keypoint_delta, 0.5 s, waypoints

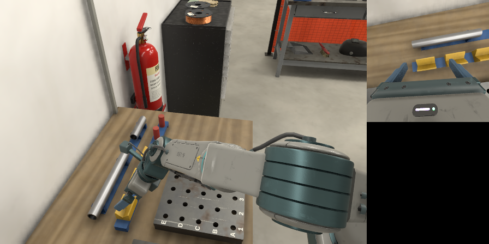R -173 629 469, -57 81 15, 28 2 96, 110. Base. Camera 1597, -1 63 78, 100 2 0

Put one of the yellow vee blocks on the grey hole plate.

R494512484516508490498502494 B500500500
